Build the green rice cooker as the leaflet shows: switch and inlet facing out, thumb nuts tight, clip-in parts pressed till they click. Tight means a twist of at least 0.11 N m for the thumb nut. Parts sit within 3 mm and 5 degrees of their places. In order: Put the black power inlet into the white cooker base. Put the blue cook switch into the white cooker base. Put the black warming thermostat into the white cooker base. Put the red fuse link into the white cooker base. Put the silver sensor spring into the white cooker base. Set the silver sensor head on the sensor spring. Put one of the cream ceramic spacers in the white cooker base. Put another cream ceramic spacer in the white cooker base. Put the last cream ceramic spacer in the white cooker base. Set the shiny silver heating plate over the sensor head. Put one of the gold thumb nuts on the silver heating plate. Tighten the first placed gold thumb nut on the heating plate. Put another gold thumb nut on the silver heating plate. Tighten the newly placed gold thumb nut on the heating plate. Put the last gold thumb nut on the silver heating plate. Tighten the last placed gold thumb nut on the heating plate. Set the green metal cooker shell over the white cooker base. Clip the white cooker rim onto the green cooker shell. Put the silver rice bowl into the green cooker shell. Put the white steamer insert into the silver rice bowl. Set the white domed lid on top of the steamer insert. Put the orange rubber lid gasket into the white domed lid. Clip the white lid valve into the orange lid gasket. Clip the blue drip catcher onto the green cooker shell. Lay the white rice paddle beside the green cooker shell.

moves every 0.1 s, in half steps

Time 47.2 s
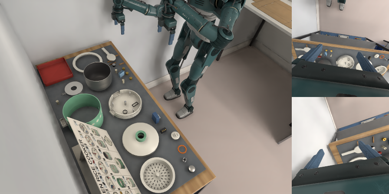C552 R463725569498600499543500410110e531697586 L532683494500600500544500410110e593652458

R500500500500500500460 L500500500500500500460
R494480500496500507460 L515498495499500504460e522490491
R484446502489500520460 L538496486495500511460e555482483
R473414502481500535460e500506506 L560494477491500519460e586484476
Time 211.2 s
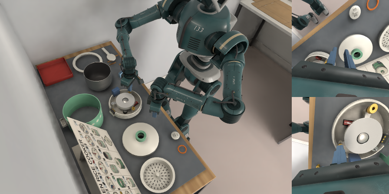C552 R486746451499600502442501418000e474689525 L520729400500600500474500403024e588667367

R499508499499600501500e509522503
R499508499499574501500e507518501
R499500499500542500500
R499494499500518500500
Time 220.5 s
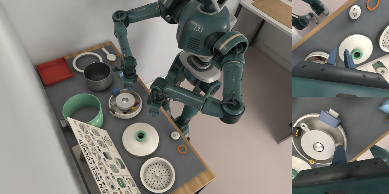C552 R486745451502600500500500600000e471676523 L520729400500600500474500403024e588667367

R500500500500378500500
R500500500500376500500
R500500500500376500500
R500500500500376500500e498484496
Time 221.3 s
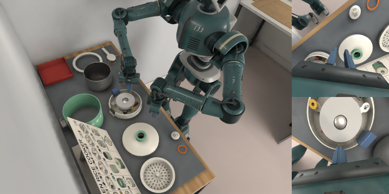C552 R486746451500600502400500504000e470672522 L520729400500600500474500403024e588667367

R500512500500490500500
R500510500500524500500
R500510500500552500500
R500510500500584500500e501508499
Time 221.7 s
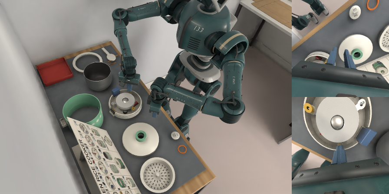C552 R486746451500600502403500526000e471673522 L520729400500600500474500403024e588667367

R500510500500610500500e501512501
R500510500500624500500e501512501
R500510500500626500500
R500510500500626500500
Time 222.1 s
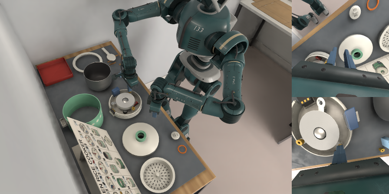C552 R486746451502600501456500590000e471674522 L520729400500600500474500403024e588667367

R499510499500626500500
R499510499500626500500e503516503
R499510499500626500500e503516503
R499510499499626501500e503516503
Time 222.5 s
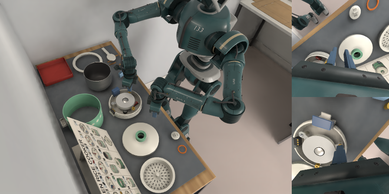C552 R486746451502600499542500591000e471677523 L520729400500600500474500403024e588667367

R499510499499626501500e503518503
R499510499500626500500e503518506
R499510499500626500500e504520504
R499510499500626500500e506522503
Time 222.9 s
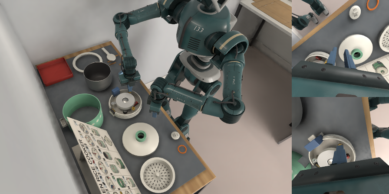C552 R486746451500600498597501525000e472680524 L520729400500600500474500403024e588667367

R499510499500626500500e506522503
R499510499500626500500e506522503
R497510500500626500500e506522503
R497510500500626500500e507524504
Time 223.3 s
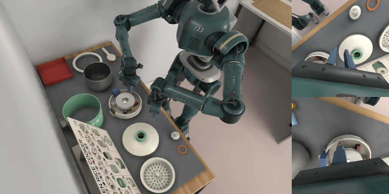C552 R486746451499600499581500441000e473684524 L520729400500600500474500403024e588667367

R497510500500626500500e507524504
R497510500500626500500e507524504
R497510500500626500500e509526503
R497510500500626500500e510528504
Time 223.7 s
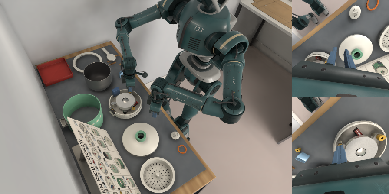C552 R486746450498600500506500400000e474688525 L520729400500600500474500403024e588667367

R497510500500628500500e510526504
R499510501500628500500e510526504
R499510501500622500500e511526502
R499510501500600500500e510524504
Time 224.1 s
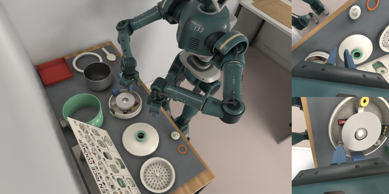C552 R486746451499600502428500431000e476692525 L520729400500600500474500403024e588667367

R499510501500574500500
R499502501500542500500
R500496500500518500500
hold
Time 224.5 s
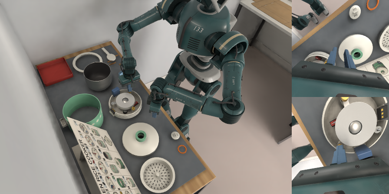C552 R486746451499600502413500452000e477695525 L520729400500600500474500403024e588667367

R500496500
hold
hold
R500500500500476500500
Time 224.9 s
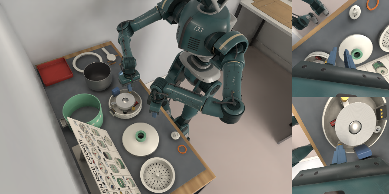C552 R486746451499600502413500451000e477694525 L520729400500600500474500403024e588667367

R500500500500448500500
R500500500500414500500
R500502500500392500500e490476499
R500502500500380500500
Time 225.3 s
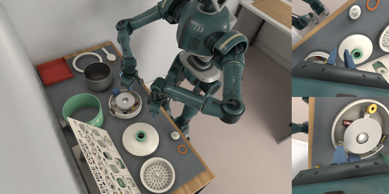C552 R486746451498600501461500408000e475691525 L520729400500600500474500403024e588667367

R499500501500378500500
R499500501500376500500
R500500500500376500500e491476495
R501500499500376500500
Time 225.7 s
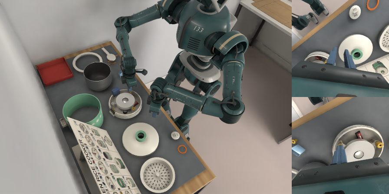C552 R486746451498600499546500411000e474687525 L520729400500600500474500403024e588667367

R501500499500378500500
R500500500500376500500
R500500500500376500500e494478495
R499500499500376500500
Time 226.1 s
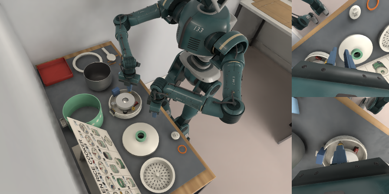C552 R486746451499600498598500480000e472683524 L520729400500600500474500403024e588667367

R500500500501378501500
R500500500501378501500
R500500500500376500500e497484494
R500500500500376500500
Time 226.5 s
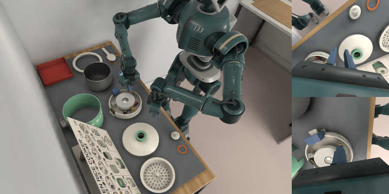C552 R486746451501600498577500563000e472680524 L520729400500600500474500403024e588667367

R500498500500376500500
R501500501500376500500e497482497
R500500500500376500500
R500500500500378500500
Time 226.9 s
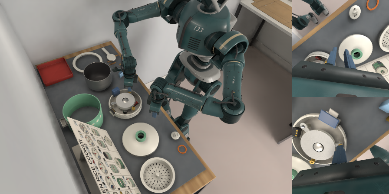C552 R486746451502600500500500600000e471676523 L520729400500600500474500403024e588667367

R500500500500378500500
R500500500500376500500
R500500500500376500500e498484493
R500500500500376500500
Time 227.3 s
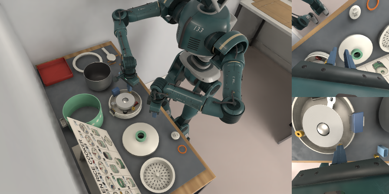C552 R486746451501600501423500563000e471674522 L520729400500600500474500403024e588667367

R500498500500380500500
R501500501500402500500
R500502500500428500500
R500508500500460500500
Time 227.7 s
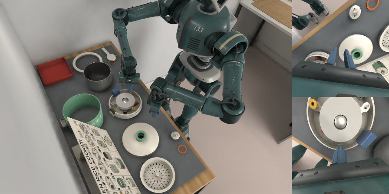C552 R486746451500600502400500504000e470673522 L520729400500600500474500403024e588667367

R500512500500490500500
R500512500500524500500
R500510500500552500500e501506499
R500510500500584500500e501506499
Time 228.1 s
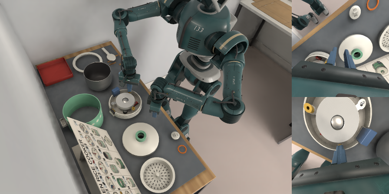C552 R486746451500600502403500526000e471673522 L520729400500600500474500403024e588667367

R500512500500610500500e501510501
R500512500500624500500e502514504
R500512500500626500500
R500512500500626500500
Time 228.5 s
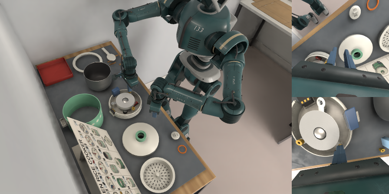C552 R486746451501600501456500590000e471675522 L520729400500600500474500403024e588667367

R500512500499626499500
R500512500499626499500
R500512500500626500500e503516503
R500512500500626500500e503514500
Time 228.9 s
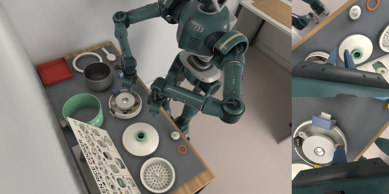C552 R486746451501600499542500591000e471678523 L520729400500600500474500403024e588667367

R499512499500626500500e504518501
R499512499500626500500e506524503
R499512499500626500500e506522503
R499512499500626500500e504520504
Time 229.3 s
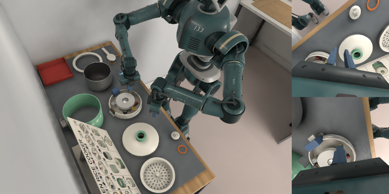C552 R486746451500600498597500525000e472681524 L520729400500600500474500403024e588667367

R499512499500626500500e506522503
R499512499500626500500e506524505
R499512499500626500500e507524504
R499512499500626500500e507524504
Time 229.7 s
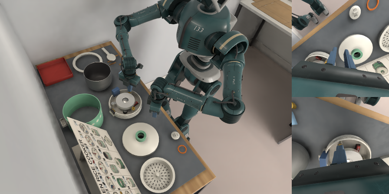C552 R486746451499600499581500441000e473685524 L520729400500600500474500403024e588667367

R497512500500626500500e509526503
R497512500500626500500e509526505
R497512500500628500500e510528504
R500512500500628500500e510528504
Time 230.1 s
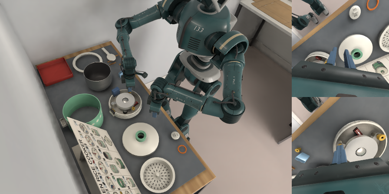C552 R486746450498600500505500400000e474689525 L520729400500600500474500403024e588667367

R499512501500626500500e510528504
R500512500500626500500e511528502
R500512500500622500500e514530502
R501512499500602500500e513526501
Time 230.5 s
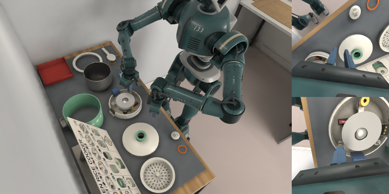C552 R486746451499600502428500431000e476694525 L520729400500600500474500403024e588667367

R500510500500576500500
R500504500500544500500
R499498501
hold
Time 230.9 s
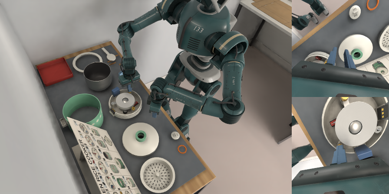C552 R486746451499600502413501451000e477696525 L520729400500600500474500403024e588667367

R500498500
hold
hold
R500500500500478500500
R500500500500454500500
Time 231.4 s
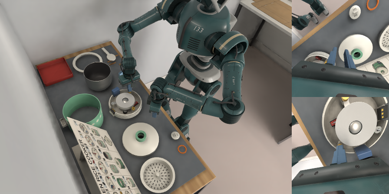C552 R486746451499600502415500447000e477696525 L520729400500600500474500403024e588667367

R500500500500426500500
R500500500500404500500e489476500
R500500500500394500500
R500498500500392500500
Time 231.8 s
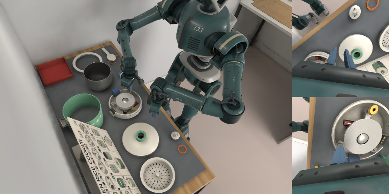C552 R486746451498600501463500407000e475692525 L520729400500600500474500403024e588667367

R500500500500392500500
R500500500500392500500
R500500500500392500500e491476497
R500500500500392500500
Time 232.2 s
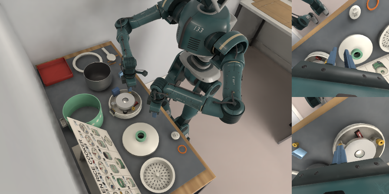C552 R486746451498600499538500408000e474688525 L520729400500600500474500403024e588667367

R500500500500390500500
R500500500500390500500
R499498499500392500500
R500500500500396500500e494480497
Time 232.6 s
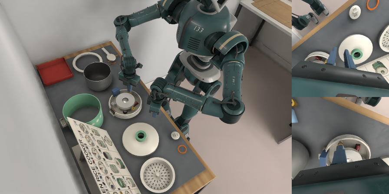C552 R486746451499600498592500462000e473684525 L520729400500600500474500403024e588667367

R500500500500414500500
R500500500501436501500
R500500500500464500500
hold
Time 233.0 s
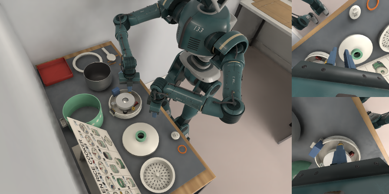C552 R486746451500600498600501509000e472682524 L520729400500600500474500403024e588667367

hold
hold
R500502500500500500525
hold
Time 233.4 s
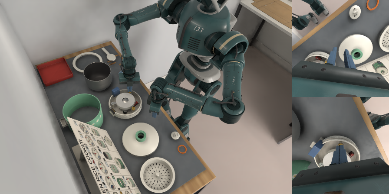C552 R486746451500600498600500510005e472682524 L520729400500600500474500403024e588667367

R500500500
hold
hold
hold
R500506500
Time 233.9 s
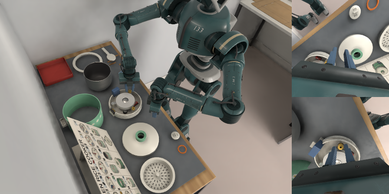C552 R486746451500600498600500510025e472682524 L520729400500600500474500403024e588667367

R500514500
R501516501
hold
hold
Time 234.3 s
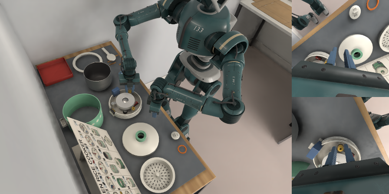C552 R486748451500600498600500510025e472683524 L520729400500600500474500403024e588667367

hold
R500500500501500501475
hold
hold
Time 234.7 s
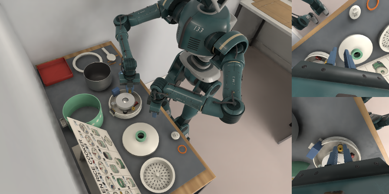C552 R486748451499600498600501510017e472683524 L520729400500600500474500403024e588667367

hold
R499500499500522500500
R499500499500558500500
R499500499500566500500
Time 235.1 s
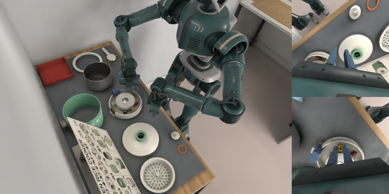C552 R486748451499600499599501484017e473684524 L520729400500600500474500403024e588667367

R500500500500540500500
hold
hold
R499500501500528500500e499498501
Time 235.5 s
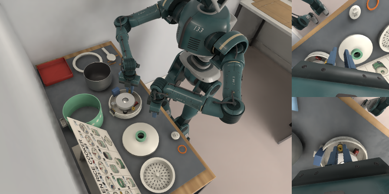C552 R486748451499600499596501473016e473685524 L520729400500600500474500403024e588667367

R499500501500552500500
R500500500500542500500
R500500500500518500500
hold
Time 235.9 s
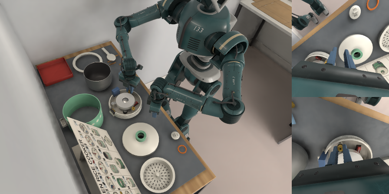C552 R486748451499600499587500451016e473686524 L520729400500600500474500403024e588667367

hold
R500500500500502500515
R500500500500500500508
R500500500500500500500
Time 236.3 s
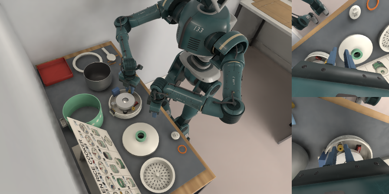C552 R486748451499600499587500451024e473686524 L520729400500600500474500403024e588667367

hold
R500498500
R500480503
R497462509500502500500
R494464533500512500500
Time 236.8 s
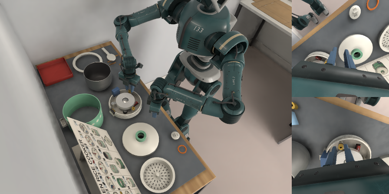C552 R486744451499600499587500450024e473684525 L520729400500600500474500403024e588667367

R489480561500522500500
R487498590500530500500
R485510607500534500500
R483516615500536500500e502494617
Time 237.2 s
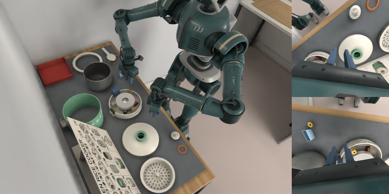C552 R484743468498600499575501434024e471684542 L520729400500600500474500403024e588667367

R481518617500538500500
R482520610501536499500
R486522597501532499500
R490532570500522500500
